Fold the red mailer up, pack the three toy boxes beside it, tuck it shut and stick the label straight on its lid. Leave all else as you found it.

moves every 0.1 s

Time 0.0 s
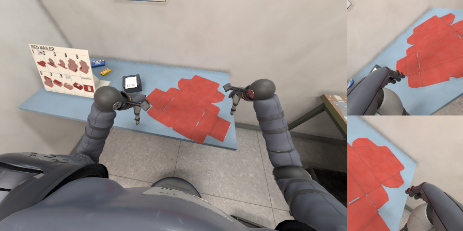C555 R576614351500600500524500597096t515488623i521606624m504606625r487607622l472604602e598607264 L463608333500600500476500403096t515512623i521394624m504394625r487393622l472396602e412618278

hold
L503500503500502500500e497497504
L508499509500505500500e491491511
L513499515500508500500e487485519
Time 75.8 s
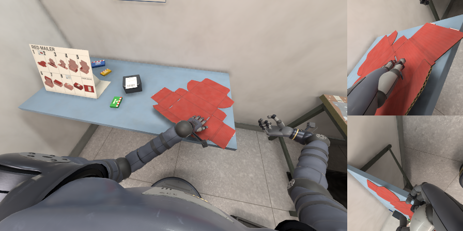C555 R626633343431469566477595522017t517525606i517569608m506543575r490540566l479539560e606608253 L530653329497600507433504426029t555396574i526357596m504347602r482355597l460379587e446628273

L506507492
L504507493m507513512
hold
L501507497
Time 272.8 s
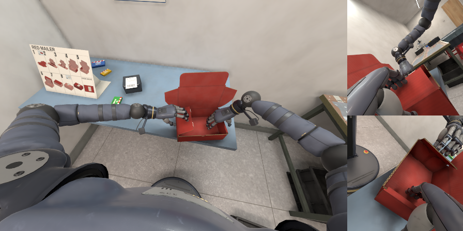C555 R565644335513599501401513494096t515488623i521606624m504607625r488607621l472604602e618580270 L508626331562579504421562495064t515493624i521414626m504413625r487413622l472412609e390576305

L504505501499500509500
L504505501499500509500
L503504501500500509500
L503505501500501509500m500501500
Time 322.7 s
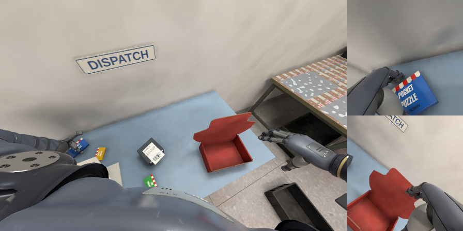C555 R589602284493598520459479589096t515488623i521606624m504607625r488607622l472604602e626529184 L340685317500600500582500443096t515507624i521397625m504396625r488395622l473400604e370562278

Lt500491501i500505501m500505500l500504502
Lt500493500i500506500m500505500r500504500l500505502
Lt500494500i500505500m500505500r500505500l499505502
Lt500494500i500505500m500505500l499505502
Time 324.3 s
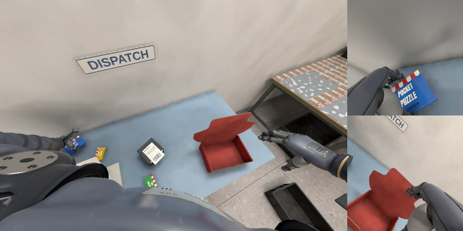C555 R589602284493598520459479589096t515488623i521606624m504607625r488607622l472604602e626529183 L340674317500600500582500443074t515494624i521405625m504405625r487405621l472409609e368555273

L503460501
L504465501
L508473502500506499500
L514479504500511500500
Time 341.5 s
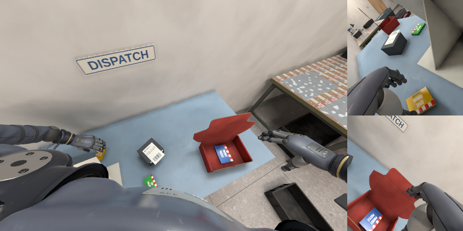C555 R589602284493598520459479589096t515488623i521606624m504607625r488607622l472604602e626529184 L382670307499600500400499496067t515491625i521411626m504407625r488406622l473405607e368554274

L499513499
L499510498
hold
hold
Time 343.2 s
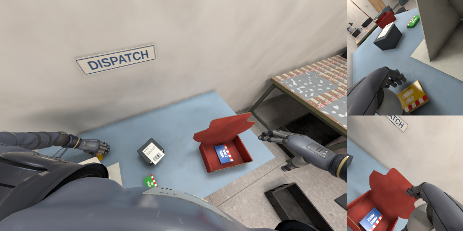C555 R589602284493598520459479589096t515488623i521606624m504607625r488607622l472604602e626529184 L382684307499600500400499496078t515500625i521407626m504407625r488406622l473405607e370568274

L500504500
L500504500
L500503500
hold
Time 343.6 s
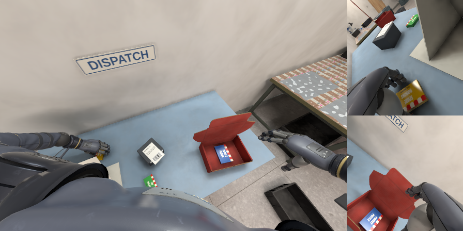C555 R589602284493598520459479589096t515488623i521606624m504607625r488607622l472604602e626529184 L382685307499600500400499496078t515500625i521407626m504407625r488406622l473405607e370569274

hold
Lt500499500i500503500m500503500r500502500l500503501
Lt500497500i500504500m500505500r500504500l500504502
Li500504500m500505500
Li500504500m500505500r500504500l500508501
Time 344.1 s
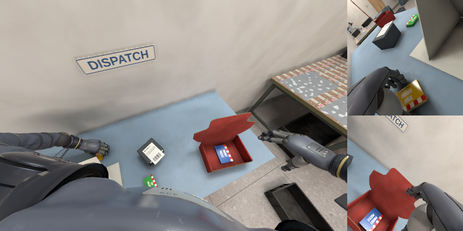C555 R589602284493598520459479589096t515488623i521606624m504607625r488607622l472604602e626529184 L382685307499600500400499496071t515497625i521411626m504412625r488409622l473410609e370569274

Lt500498499i500504500m500505500r500504500l500505501
Lt500498500i500504500m500505500r500504500l500504500
Lt500497500i500505500m500505500r500504500l499504500
Lt500495500i500505500m500505500r500505500
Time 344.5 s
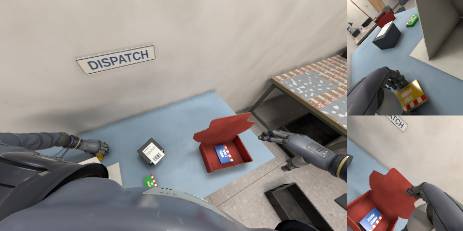C555 R589602284493598520459479589096t515488623i521606624m504607625r488607622l472604602e626529184 L382685307499600500400499496063t515494625i521416626m504418625r488414622l473417609e370569274

Lt500496500i500505500m500505500l500504500
Lt500497500i500505500m500505500r500505500l500504500
Lt500496500i500505500m500505500r500505500l500504500
Lt500496500i500505500m500505500r500505500l500504500
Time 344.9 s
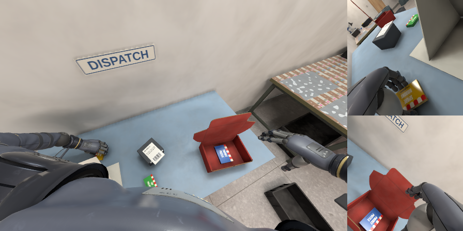C555 R589602284493598520459479589096t515488623i521606624m504607625r488607622l472604602e626529184 L382685307499600500400499496052t515490625i521422626m504424625r488420622l472422609e370569274

Lt500496500i500505500m500505500r500505500l500504500
Lt500495500i500505500m500505500r500505500l500504500
Lt500500499i500505500m499500500r500505500l500504500
Lt500497500i500501500m500501500r500507500l500505500
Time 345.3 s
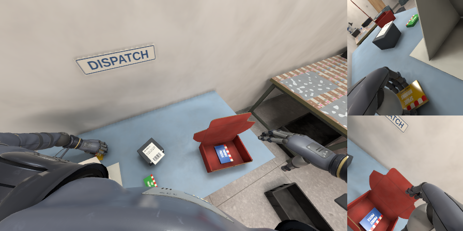C555 R589602284493598520459479589096t515488623i521606624m504607625r488607622l472604602e626529184 L382685307499600500400499496048t515489624i521427626m504426626r488426622l473427609e370569274

Lt500490499i500504499m500502499r500506500
Lt501483499i500506499m500504499
Lt501480497i500509498m500505498r500503499
L500499500t500480497i500510498m500506499r500504499l500501500
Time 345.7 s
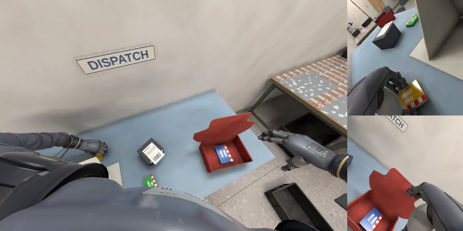C555 R589602284493598520459479589096t515488623i521606624m504607625r488607622l472604602e626529184 L382685307499600500400499496045t516487624i521427625m504427625r488428622l473430609e370569274

L500491501i500511498l500502500e497493495
L500479502m500506499
L500467502
L501459503
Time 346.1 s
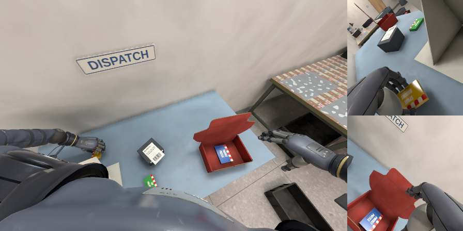C555 R589602284493598520459479589096t515488623i521606624m504607625r488607622l472604602e626529184 L382675308499600500400499496044t516487624i521427625m504427625r488428622l473431609e368562273

L501458503
L502461503
L504470503
L507479504500498500500
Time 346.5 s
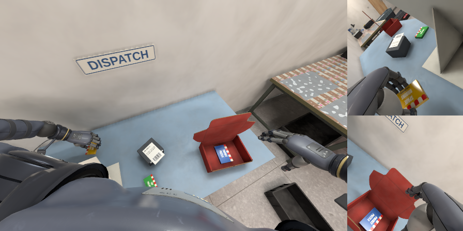C555 R589602284493598520459479589096t515488623i521606624m504607625r488607622l472604602e626529184 L383660309499600500400499496044t516487624i521427625m504428625r488428622l473431609e367546273

L515485507500497499500
L524488509500497499500e499493496
L534490512500497500500
L542491515500497500500
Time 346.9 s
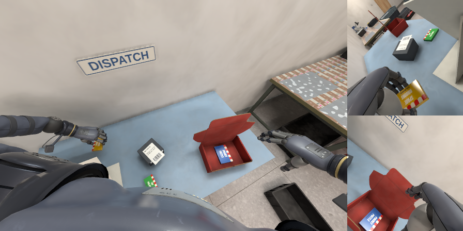C555 R589603284493598520459479589096t515488623i521606624m504607625r488607622l472604602e626530184 L395656314499600500400499491044t516487624i521427625m504428625r488428622l473431609e367543272

L547492516500497500500t498481497
L550492518500496500500
L552492520500496500500
L552493520500497499500
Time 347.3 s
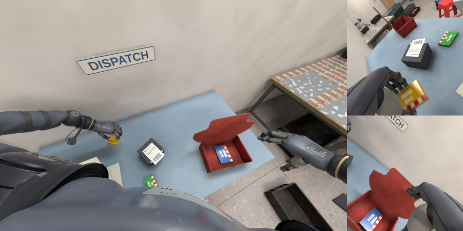C555 R589603284493598520459479589096t515488623i521606624m504607625r488607622l472604602e626530184 L416653322499600500401499486044t515487624i521427625m504428625r488428622l473431609e367547273

L551495519500497499500
L548498517500496500500
L544499514500496500500e505535505
L540500511500497500500
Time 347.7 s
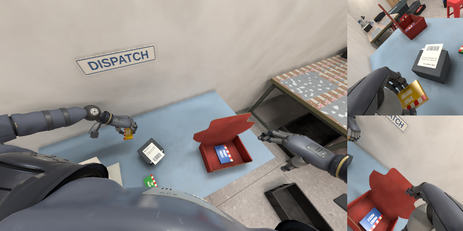C555 R589602284493598520459479589096t515488623i521606624m504607625r488607622l472604602e626529184 L436651329499600499402499481044t515487624i521427625m504428625r488428622l473431609e369559276

L537501504500497500500
L537501499
L538502491500498500500
L539502487501498500500
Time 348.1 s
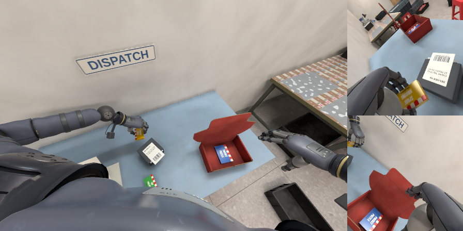C555 R589602284493598520459479589096t515488623i521606624m504607625r488607622l472604602e626529184 L452652327499600499402499478044t515487624i521427625m504428625r488428622l473431609e372571278

L540502482501497499500
L541502479
L541503477500498500500
L542503474500498500500
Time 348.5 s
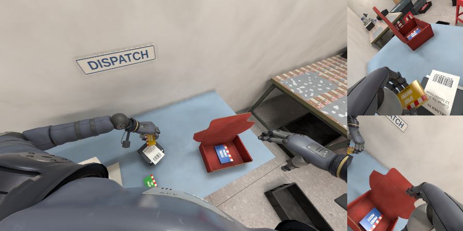C555 R589602284493598520459479589096t515488623i521606624m504607625r488607622l472604602e626529184 L470653318499600500403499475044t515487624i521427625m504428625r488428622l473431609e377582280

L543504473500497500500
L544504474
L543503475500498500500
L542503476500498500500
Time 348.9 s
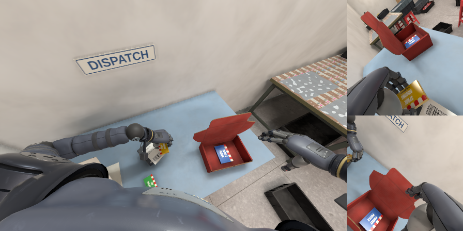C555 R589602284493598520459479589096t515488623i521606624m504607625r488607622l472604602e626529184 L488655307499600500404499472044t515487624i521427625m504428625r488428622l473431609e387598279

L542503478500498500500
L542502481
L542502482
L546502482500502499500
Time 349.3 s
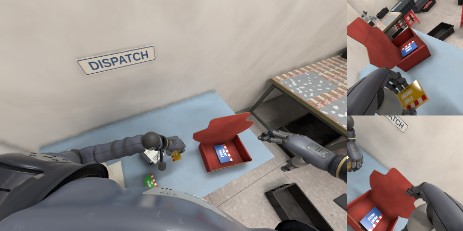C554 R589602285492598520459478589096t515488623i521606624m504607625r488607622l472604602e624530187 L504656301498600500404498470044t515487624i521427625m504428625r488428622l473431609e401613280

L498502504499500499500 B500500500
L486502510 B500500500
L488501508
L492500502500500500500
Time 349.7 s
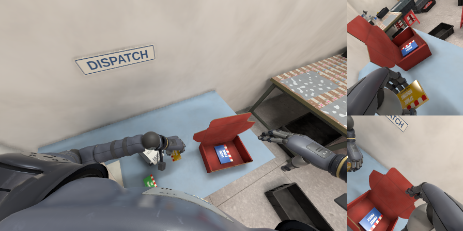C555 R589602284492598519459479589096t515488623i521606624m504607625r488607622l472604602e625529183 L502656300499600499405498470044t515487624i521427625m504428625r488428622l473431609e402613276

hold
hold
hold
hold
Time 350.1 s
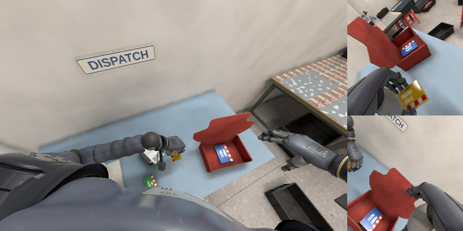C555 R589602284492598520459479589096t515488623i521606624m504607625r488607622l472604602e625529184 L502656301498600500405498470044t515487624i521427625m504428625r488428622l473431609e402613278

L499500502
L500500501e498491513
Le495482527
Le494477533
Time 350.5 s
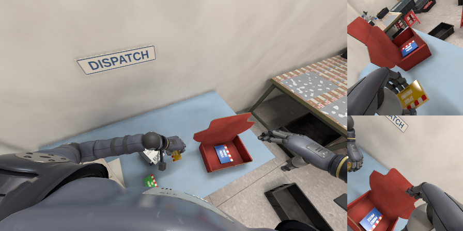C555 R589602284493598520459479589096t515488623i521606624m504607625r488607622l472604602e626529184 L503656301498600500404498470044t515487624i521427625m504428625r488428622l473431609e401609283

Le496477532
Le498477530
Le500477529
Le502477528
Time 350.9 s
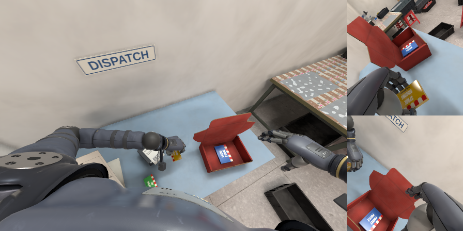C555 R589602284493598520459479589096t515488623i521606624m504607625r488607622l472604602e626529184 L503656300498600500404499470044t515487624i521427625m504428625r488428622l473431609e400600296

Le504477527
Le506477526
L500500500e507477525
Le509477524
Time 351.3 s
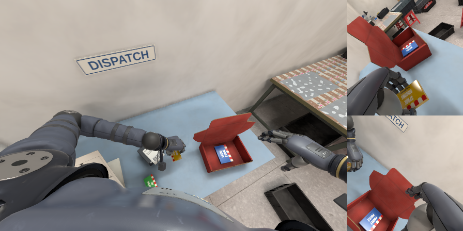C555 R589602284493598520459479589096t515488623i521606624m504607625r488607622l472604602e626529184 L503657300498600500405499470044t515487624i521427625m504428625r488428622l473431609e402590307

Le511477523
Lt501481497i499510498r501504499e513476523
Le514476522
Le515476520
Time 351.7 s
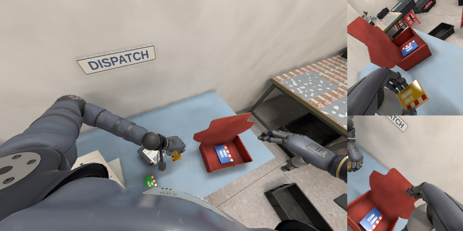C555 R589602284493598520459479589096t515488623i521606624m504607625r488607622l472604602e626529184 L503656300499600500405499470044t515487624i521427625m504428625r488429622l473431609e408580316

hold
Le505493506
hold
hold
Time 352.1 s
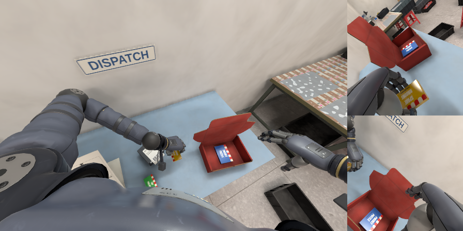C555 R589602284493598520459479589096t515488623i521606624m504607625r488607622l472604602e626529184 L503656300499600500405499470044t515487624i521427625m504428625r488429622l473431609e410576320

hold
L506500499
L513500497500501500500
L521500495500502500500t499481497
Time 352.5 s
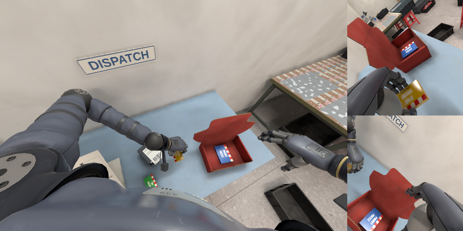C555 R589602284493598520459479589096t515488623i521606624m504607625r488607622l472604602e626529184 L506657300499600500404499471044t515487624i521427625m504428625r488429622l473431609e413577321

L527499494500502500500
L531500494500502500500
L533500493500503499500e534507508
L533500494
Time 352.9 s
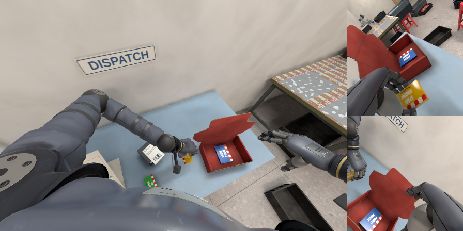C555 R589602284493598520459479589096t515488623i521606624m504607625r488607622l472604602e626529184 L520657297499600500403499475044t515487624i521427625m504428625r488429622l473431609e426581324

L533500494500502499500
L530500492500502499500
L527500491500502500500
L521500493500502500500e524502501
